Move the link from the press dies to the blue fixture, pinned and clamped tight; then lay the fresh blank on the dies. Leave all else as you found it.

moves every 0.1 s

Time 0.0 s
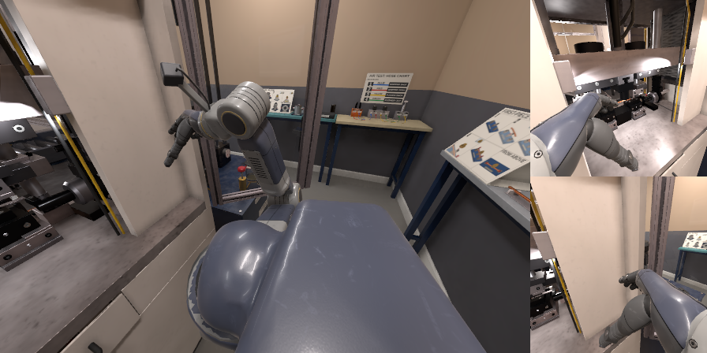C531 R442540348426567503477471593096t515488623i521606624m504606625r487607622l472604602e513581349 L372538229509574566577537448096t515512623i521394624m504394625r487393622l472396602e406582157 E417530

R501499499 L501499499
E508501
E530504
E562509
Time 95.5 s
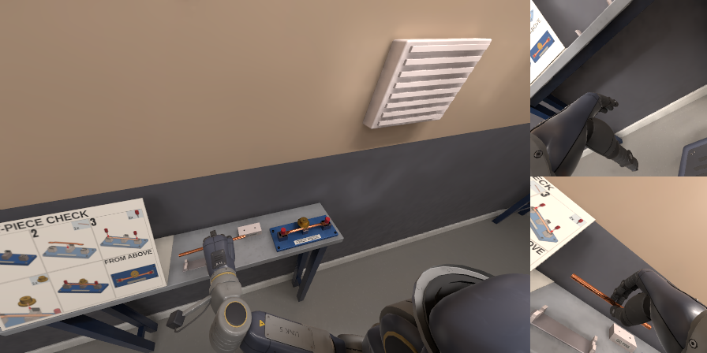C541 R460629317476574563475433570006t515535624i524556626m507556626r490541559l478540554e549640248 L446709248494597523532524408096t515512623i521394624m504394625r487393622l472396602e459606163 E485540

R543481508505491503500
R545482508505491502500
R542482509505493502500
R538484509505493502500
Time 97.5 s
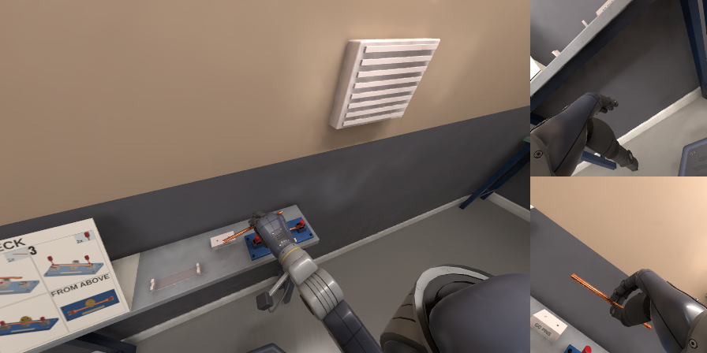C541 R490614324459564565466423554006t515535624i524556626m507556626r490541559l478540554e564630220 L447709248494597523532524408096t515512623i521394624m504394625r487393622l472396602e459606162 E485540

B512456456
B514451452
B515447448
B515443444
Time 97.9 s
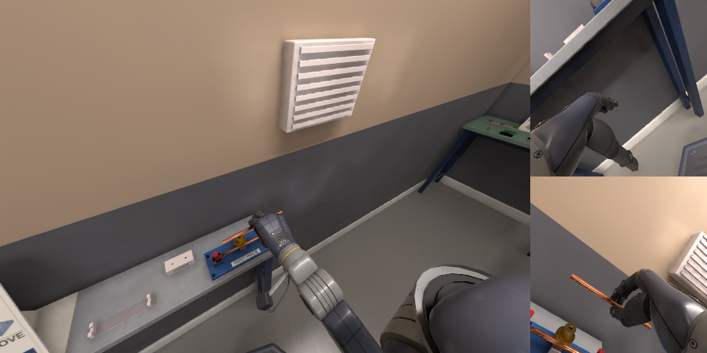C541 R490614324459564565466423555006t515535624i523556626m507556626r490541559l478540554e563630220 L447709248494597523532524408096t515512623i521394624m504394625r487393622l472396602e458606161 E485540

B515439441
B516436438
B517434436
B517433434
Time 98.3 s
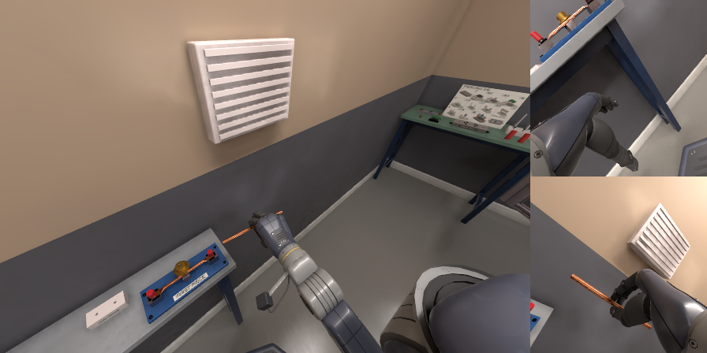C541 R490614324459564565466423555006t515535624i523556626m507556626r490541559l478540554e563630220 L446709248494597523532523408096t515512623i521394624m504394625r487393622l472396602e458606160 E485540

B517431433
B518430432
B518430431
B517430431
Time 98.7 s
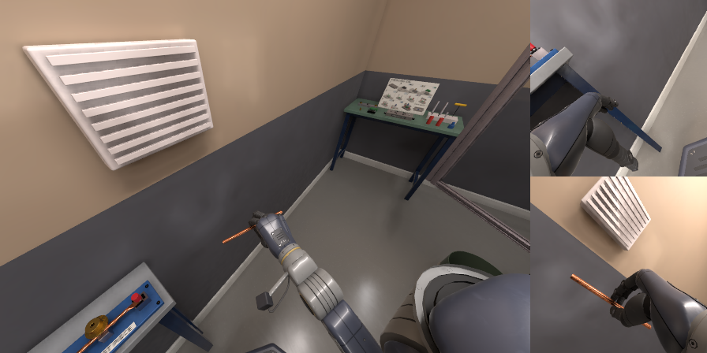C541 R490615324459564565466424555006t515535624i523556626m507556626r490541559l478540554e562630219 L446709248494597523532523408096t515512623i521394624m504394625r487393622l472396602e458606160 E485540

B517430432
B517432434
B517434435
R500499498 B517436437
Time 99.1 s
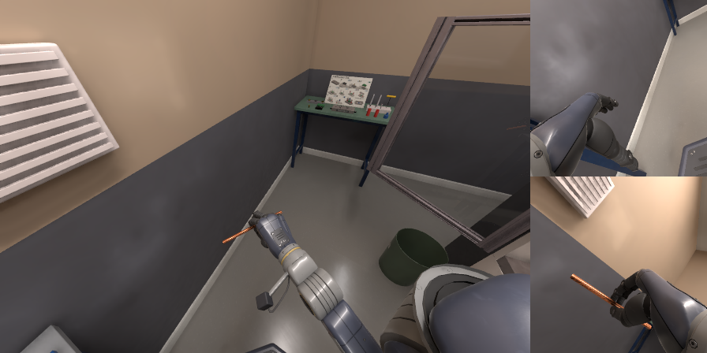C541 R490614324459564565466423555006t515535624i523556626m507556626r490541559l478540554e562630219 L446709248494597523532523408096t515512623i521394624m504394625r487393622l472396602e457606160 E485540

B516439440
B515443444
B514447448
B513450451
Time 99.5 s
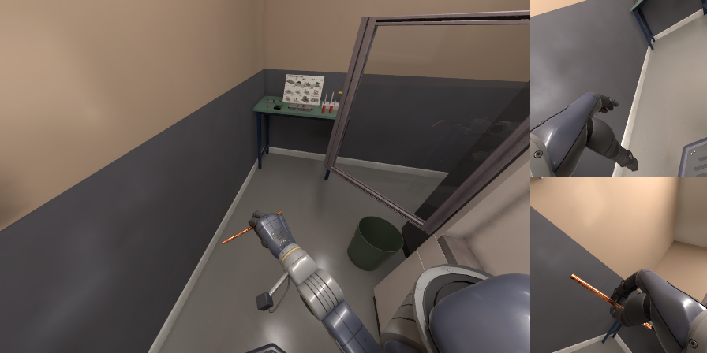C541 R490614323459564565466423555006t515535624i523556626m507556626r490541559l478540554e563630219 L446709248494597523532523408096t515512623i521394624m504394625r487393622l472396602e458606161 E485540

B512455455
B511460461
B510465466
B509470471
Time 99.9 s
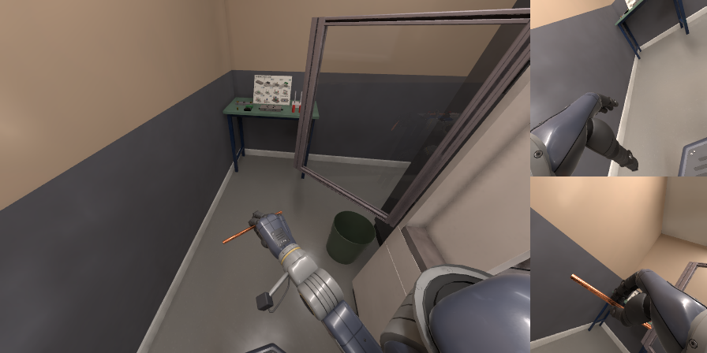C541 R490614323459564565466423555006t515535624i523556626m507556626r490541559l478540554e564630220 L446709248494597523532523408096t515512623i521394624m504394625r487393622l472396602e458606162 E485540

B507476476
B505482482
B504488488
B502494494
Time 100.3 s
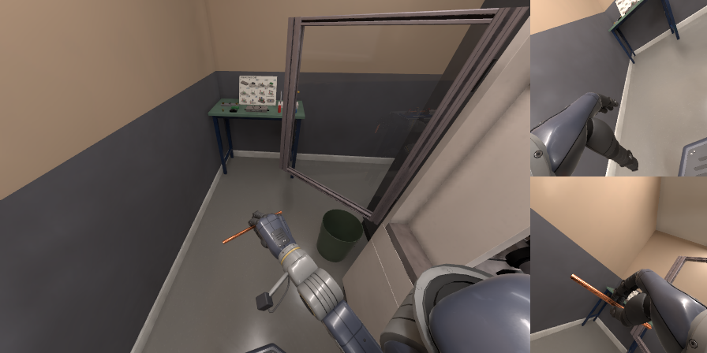C541 R490614324459564565466423555006t515535624i523556626m507556626r490541559l478540554e565630220 L446709248494597523532524408096t515512623i521394624m504394625r487393622l472396602e458606163 E485540

B501499497
B502501495
B504502489
B505502483
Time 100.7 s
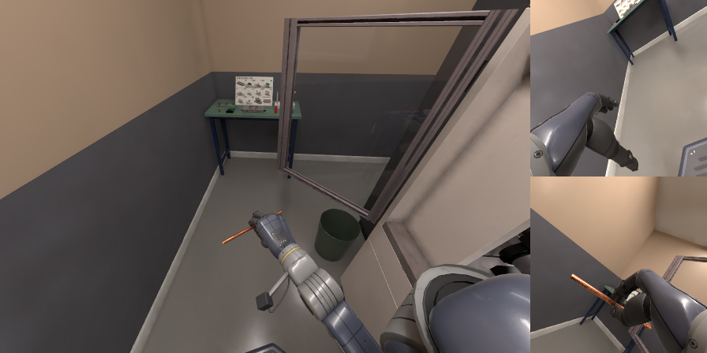C541 R490614324459564565466423554006t515535624i523556626m507556626r490541559l478540554e566630221 L446709249494597523532524408096t515512623i521394624m504394625r487393622l472396602e460606164 E485540

B507502477
B509502472
B511502466
B512503461
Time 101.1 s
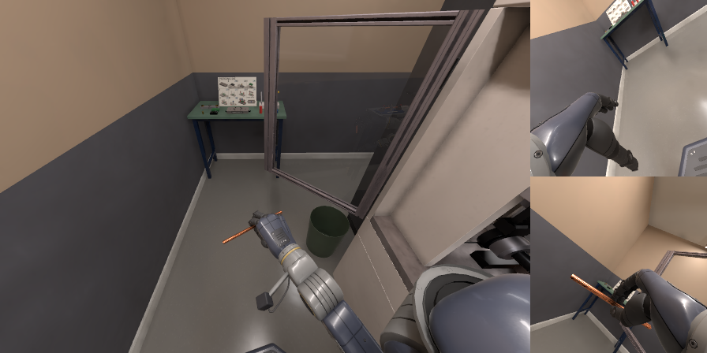C541 R490614324459564565466423554006t515535624i523556626m507556626r490541559l478540554e566630221 L446709248494597523532524408096t515512623i521394624m504394625r487393622l472396602e460606163 E485540

B513504456
B515504452
B517504447
B518504442
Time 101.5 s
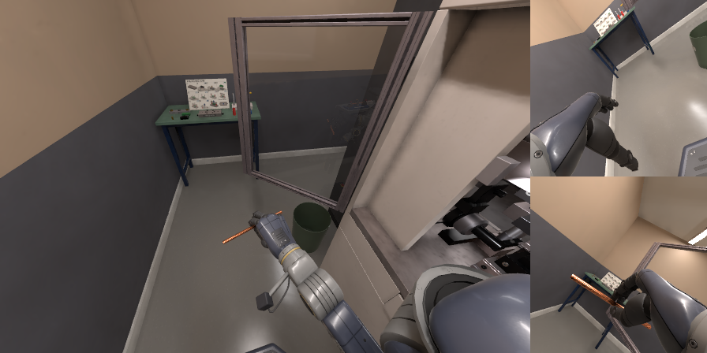C541 R490614324459564565466423554006t515535624i523556626m507556626r490541559l478540554e566630221 L446709248494597523532524408096t515512623i521394624m504394625r487393622l472396602e461606162 E485540

B519504438
B521505434
B522505431
B522505428
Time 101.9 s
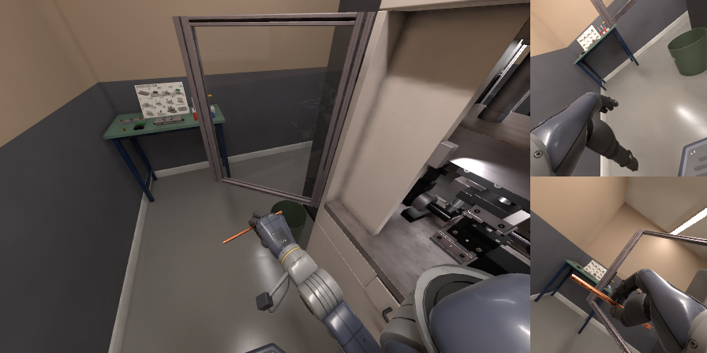C541 R490614324459564565466423554006t515535624i523556626m507556626r490541559l478540554e566630221 L446709248494597523532524408096t515512623i521394624m504394625r487393622l472396602e461606162 E485540

B523505425
B524506422
B525506420
B526506419
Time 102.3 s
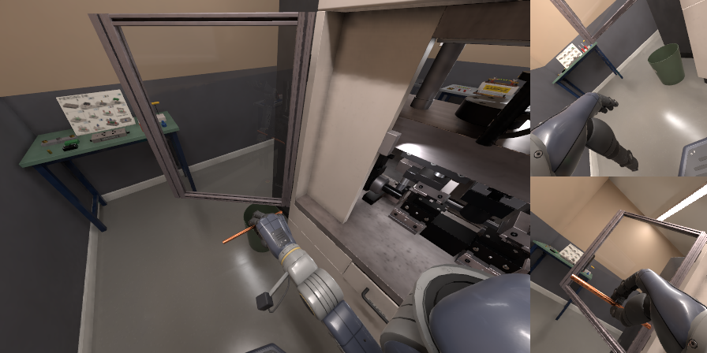C541 R490614324459564565466423554006t515535624i523556626m507556626r490541559l478540554e567630221 L446709248494597523532524408096t515512623i521394624m504394625r487393622l472396602e462606161 E485540

B526505417
B526505416
B527506415
B527506415
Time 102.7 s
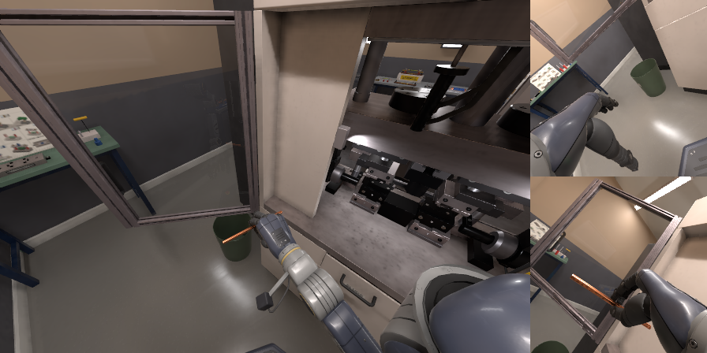C541 R490614324459564565466423554006t515535624i523556626m507556626r490541559l478540554e566630221 L446709248494597523532524408096t515512623i521394624m504394625r487393622l472396602e462606161 E485540

B527506415
B526506416
B526506417
B526505418
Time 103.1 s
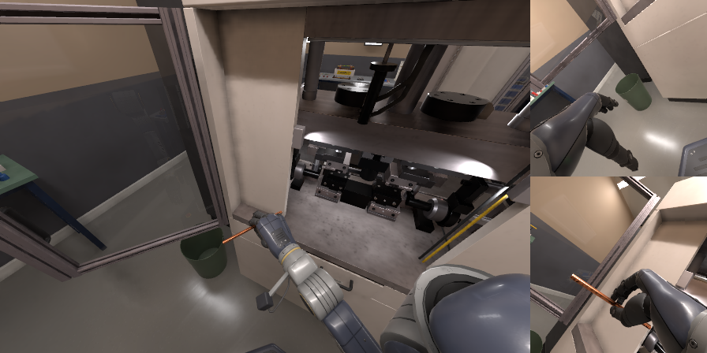C541 R490614324459564565466423554006t515535624i523556626m507556626r490541559l478540554e567630221 L446709248494597523532524408096t515512623i521394624m504394625r487393622l472396602e462606161 E485540

B525505420
B524505422
B524505424
B523505427
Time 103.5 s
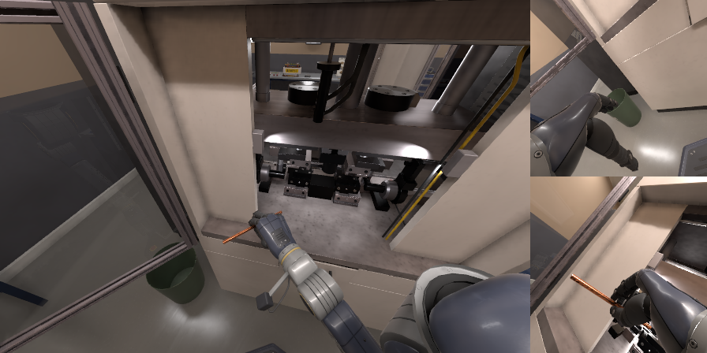C541 R490614324459564565466423554006t515535624i523556626m507556626r490541559l478540554e566630221 L446709248494597523532524408096t515512623i521394624m504394625r487393622l472396602e462606161 E485540

B522505430
B521505433
B520505437
B518505441
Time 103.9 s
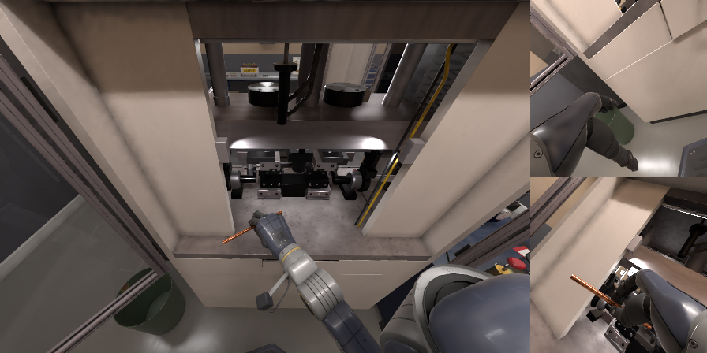C541 R490614324459564565466423555006t515535624i523556626m507556626r490541559l478540554e566630221 L446709248494597523532524408096t515512623i521394624m504394625r487393622l472396602e461606162 E485540

B517504446
B515504450
B514503455
B513503460
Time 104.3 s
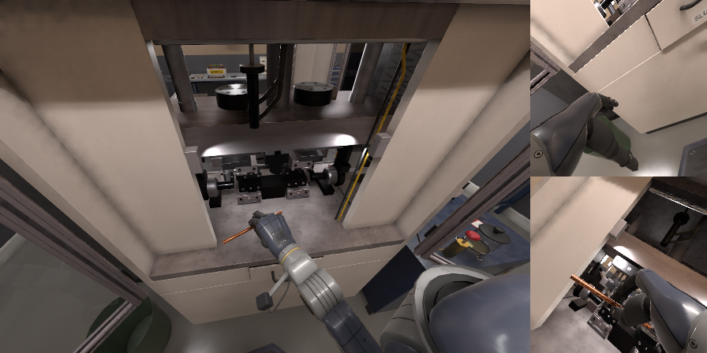C541 R490614324459564565466423555006t515535624i523556626m507556626r490541559l478540554e566630220 L446709248494597523532524408096t515512623i521394624m504394625r487393622l472396602e459606163 E485540

B511503465
B509503470
B507502475
B506501481
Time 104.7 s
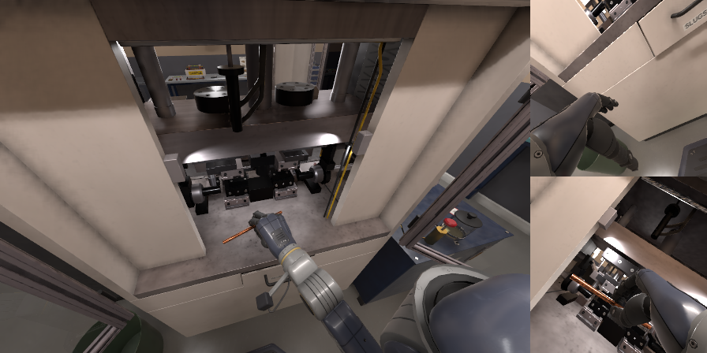C541 R490614324459564565466423555006t515535624i523556626m507556626r490541559l478540554e566630220 L446709248494597523532523408096t515512623i521394624m504394625r487393622l472396602e460606163 E485540

B504501487
B502501493
hold
hold
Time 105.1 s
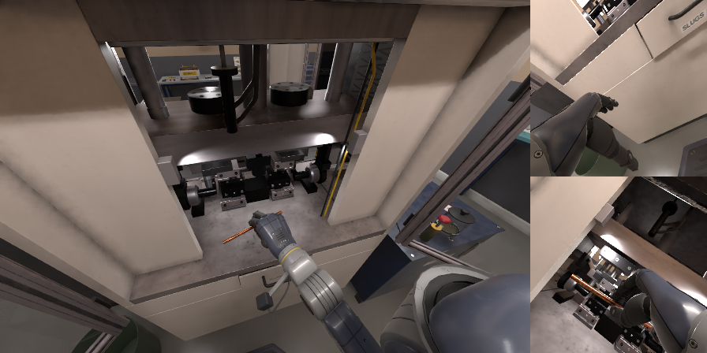C541 R490614324459564565466423555006t515535624i523556626m507556626r490541559l478540554e566630220 L446709248494597523532524408096t515512623i521394624m504394625r487393622l472396602e459606163 E485540

R502507513505502502500
R503514529509505504500
R504519539512506505500
R504520543513505506500
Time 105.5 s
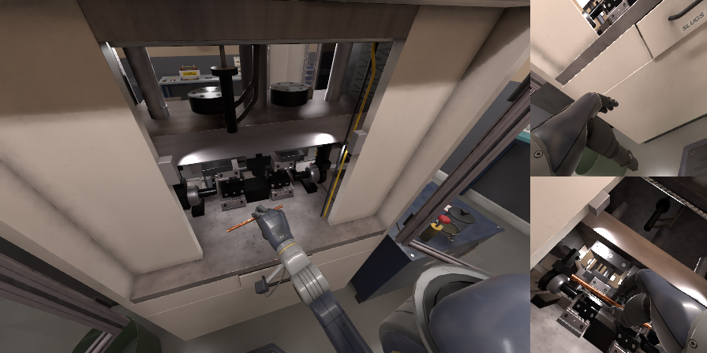C541 R492620337461552576474415545006t515535624i523556626m507556626r490541559l478540554e559632222 L446709248494597523532524408096t515512623i521394624m504394625r487393622l472396602e459606164 E485540

R504520545512505506500
R504519545511506506500
R505518545511506505500
R504517545510507504500
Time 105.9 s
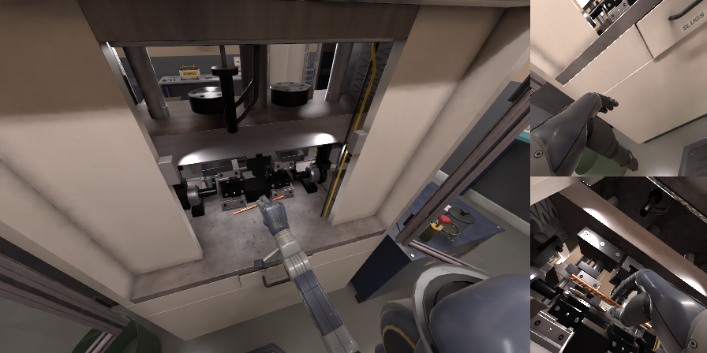C541 R494628358464535587485406531006t515535624i523556626m507556626r490541559l478540554e548638233 L446709248494597523532524408096t515512623i521394624m504394625r487393622l472396602e459606164 E485540

R503517545509508504500
R504516544508509503500
R503513537506509502500
R502509528504507502500
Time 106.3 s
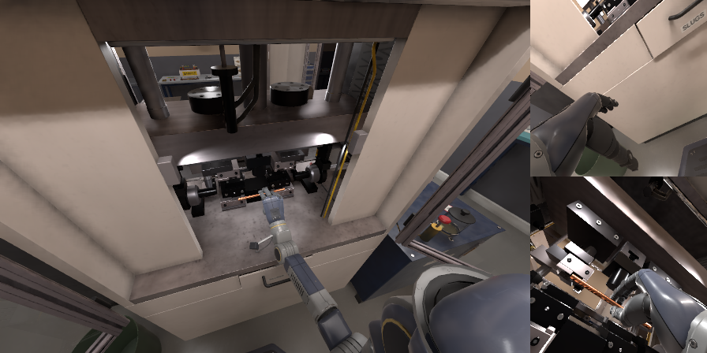C541 R495634375474523594492403522006t515535624i523556626m507556626r490541559l478540554e546640252 L446709248494597523532524408096t515512623i521394624m504394625r487393622l472396602e459606163 E485540

R501505515501504501500
hold
R500499498500500500500
hold
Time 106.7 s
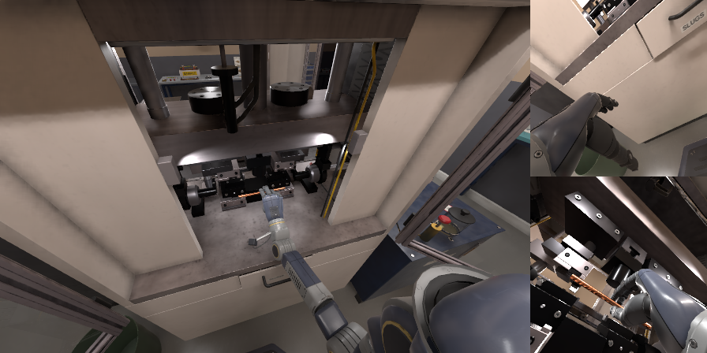C541 R496635378476523594493403522006t515535624i523556626m507556626r490541559l478540554e546640257 L446709248494597523532524408096t515512623i521394624m504394625r487393622l472396602e459606163 E485540

hold
R495500516
R491500532
R489500539
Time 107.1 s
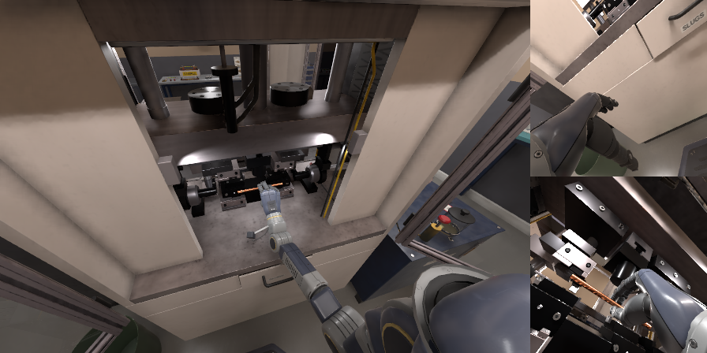C541 R493635387476522594493403522006t515535624i523556626m507556626r490541559l478540554e545639265 L446709248494597523532524408096t515512623i521394624m504394625r487393622l472396602e459606163 E485540

R488500540
R489499539
R490499536
R490499533
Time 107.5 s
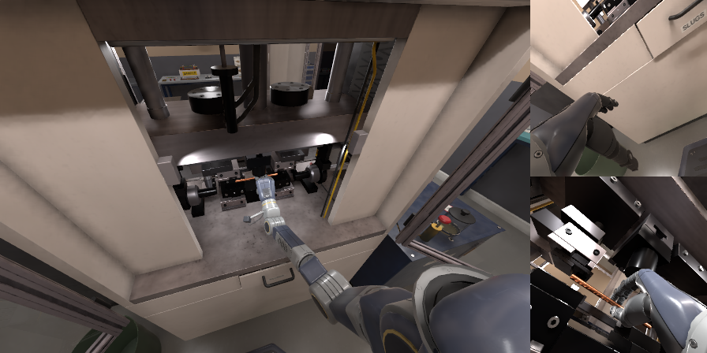C541 R488635404476522594494403522006t515535624i523556626m507556626r490541559l478540554e540632283 L446709248494597523532524408096t515512623i521394624m504394625r487393622l472396602e459606163 E485540

R491500531
R493501525
R495504518
R498505508
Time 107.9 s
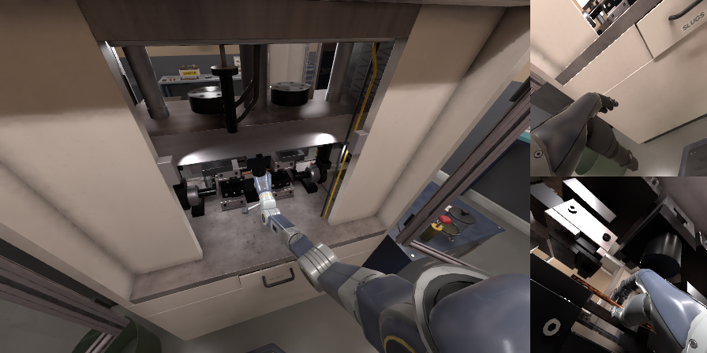C541 R486636414476522594494403521006t515535624i523556626m507556626r490541559l478540554e533622297 L446709248494597523532524408096t515512623i521394624m504394625r487393622l472396602e459606163 E485540

R500504502
R502503499
R503501499
hold
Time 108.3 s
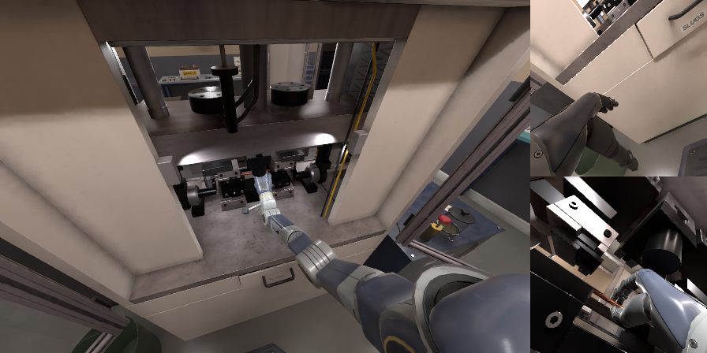C541 R486638415476523594493403522006t515535624i523556626m507556626r490541559l478540554e532621299 L446709248494597523532524408096t515512623i521394624m504394625r487393622l472396602e459606163 E485540

hold
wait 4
R501499499
hold
hold
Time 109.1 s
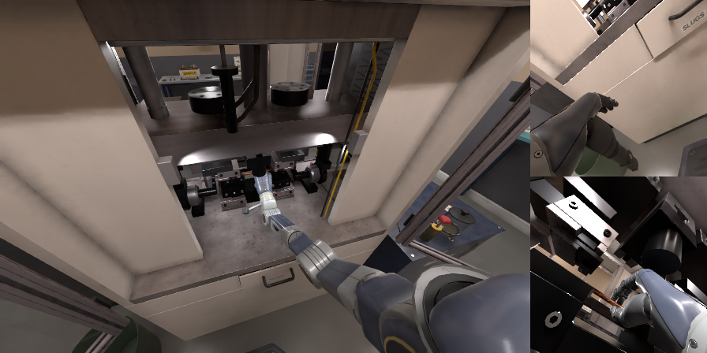C541 R486638415476523594493403522006t515535624i523556626m507556626r490541559l478540554e532621299 L446709248494597523532524408096t515512623i521394624m504394625r487393622l472396602e459606163 E485540

Rt500503499i500498499m500498499
Rt499500500i500500501m500499500
Rt500499500i500502500m500502500
Rt500497500i500503500m500503500
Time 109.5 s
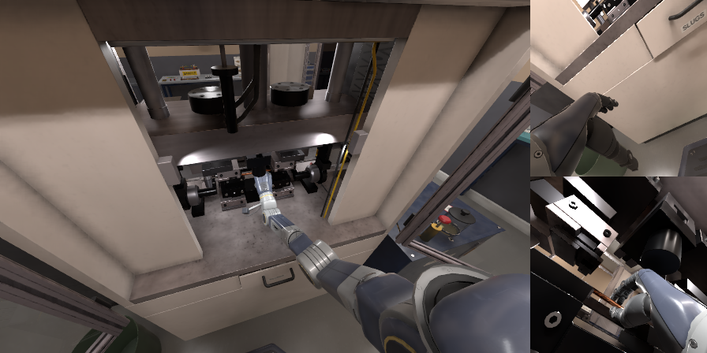C541 R486638415476523594493403522008t515534625i524557626m507557626r490541559l478540554e532621299 L446709248494597523532524408096t515512623i521394624m504394625r487393622l472396602e459606163 E485540

Rt500496500i500504499m500505500
Rt500492500i500509500m500509500r500500502l500500501
Rt500495500i500508500r500500503l501499503
Rr500500504l501498503
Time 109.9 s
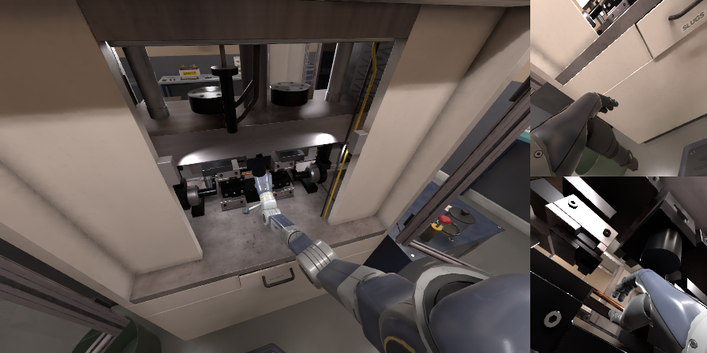C541 R486638415476523594493403522023t514527625i524566626m507566626r490541561l479540556e532621299 L446709248494597523532524408096t515512623i521394624m504394625r487393622l472396602e459606163 E485540

Rl501499503
Rr500500502l500500502
R501499495r500500502l500500502
R503499488r500500502l500500502
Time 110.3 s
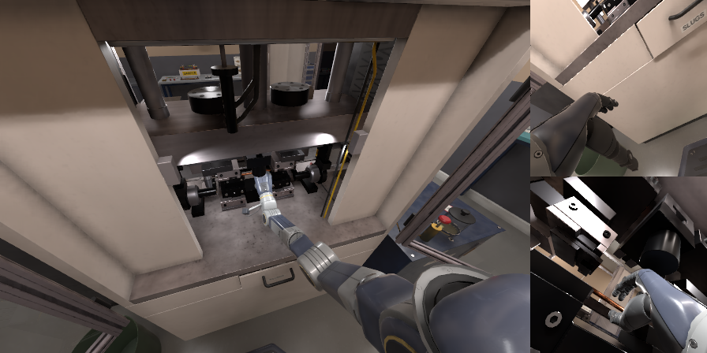C541 R486638414476523594493403522025t515527624i524567626m507566626r490541564l479539558e533622298 L446709248494597523532523408096t515512623i521394624m504394625r487393622l472396602e459606163 E485540

R506499478m499500500
R509498468r500499501
R512497459
R513496453
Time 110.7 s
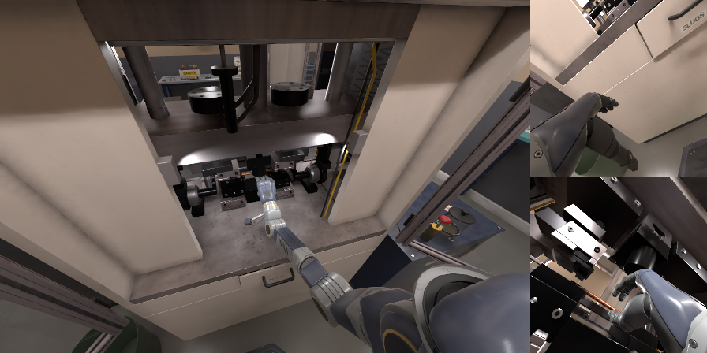C541 R491637399476523594493403522025t515527624i524567626m506566626r490540566l478539559e540633282 L446709248494597523532523408096t515512623i521394624m504394625r487393622l472396602e459606163 E485540

R514496450
R513496449
R513493450499499500500
R513487451495498499500
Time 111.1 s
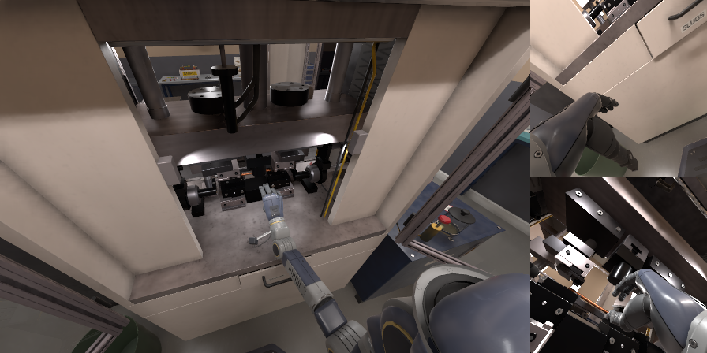C541 R496635377475526593492403525025t515527624i524567626m506566626r490540566l478539559e546639258 L446709248494597523532524408096t515512623i521394624m504394625r487393622l472396602e459606163 E485540

R513483452492497498500
R513480453491496498500
R513479453490496498500
R513480453490497497500
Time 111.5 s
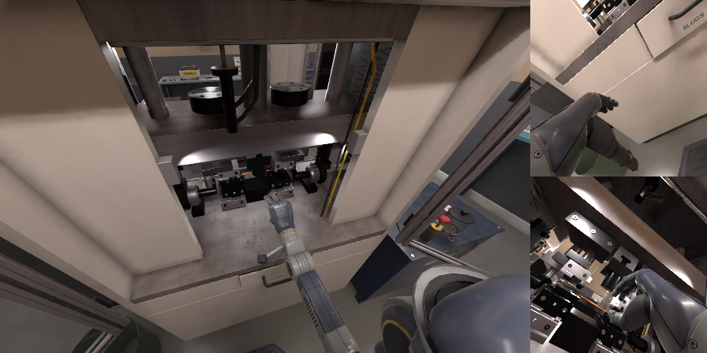C541 R502628356472541587487409538025t515527624i524567626m506566626r490540566l478539559e546638232 L446709248494597523532524408096t515512623i521394624m504394625r487393622l472396602e459606164 E485540

R513481458491497497500
R511484465492497497500
R507489477495498498500
R503495491
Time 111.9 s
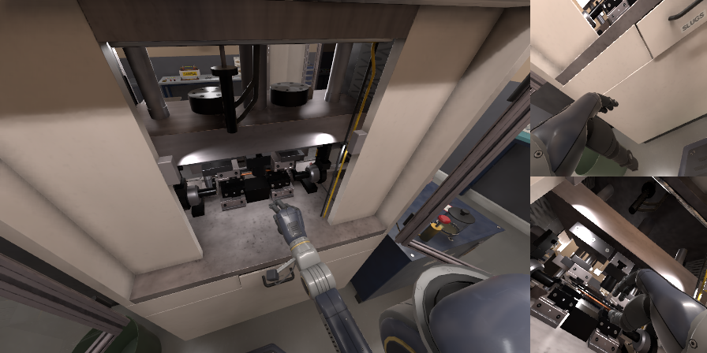C541 R506622343471550582483413547025t515527624i524567626m506566626r490540566l478539559e554632219 L446709248494597523532524408096t515512623i521394624m504394625r487393622l472396602e459606164 E485540

hold
hold
hold
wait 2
R499500500
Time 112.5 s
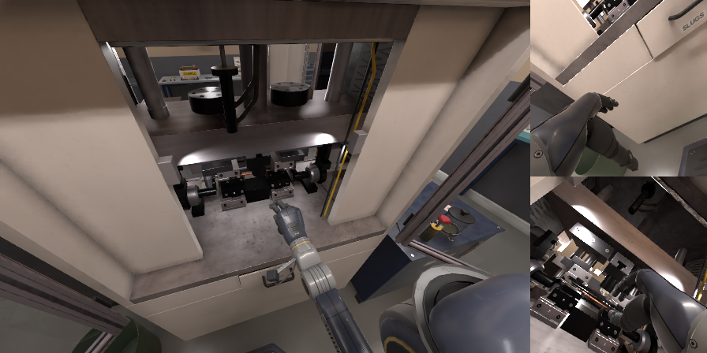C541 R506622343471550582483413547025t515527624i524567626m506566626r490540566l478539559e554632218 L446709248494597523532524408096t515512623i521394624m504394625r487393622l472396602e459606164 E485540

hold
hold
hold
hold
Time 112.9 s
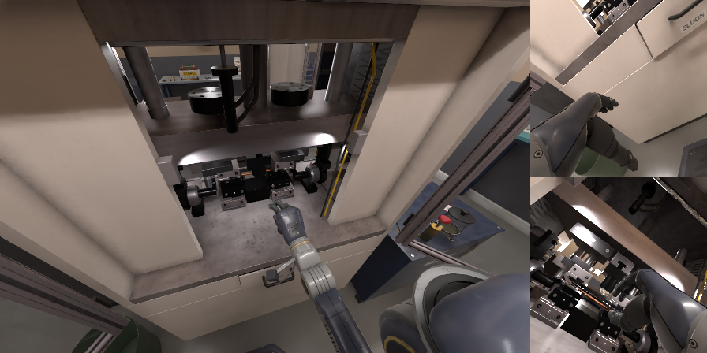C541 R505622343471550582483413547025t515527624i524567626m506566626r490540566l478539559e554632218 L446709248494597523532524408096t515512623i521394624m504394625r487393622l472396602e459606164 E485540

hold
hold
hold
hold
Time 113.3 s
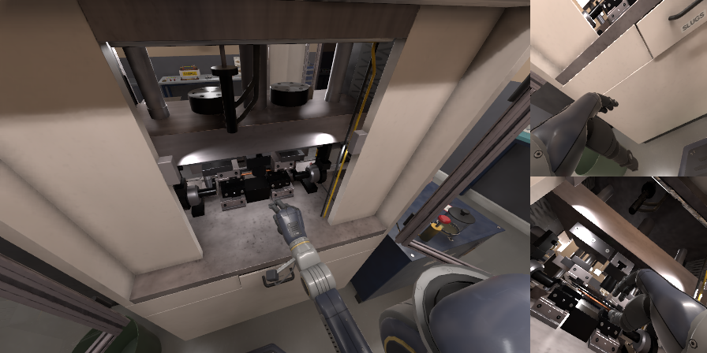C541 R505622343471550582483413547025t515527624i524567626m506566626r490540566l478539559e554632218 L446709248494597523532524408096t515512623i521394624m504394625r487393622l472396602e459606164 E485540

done
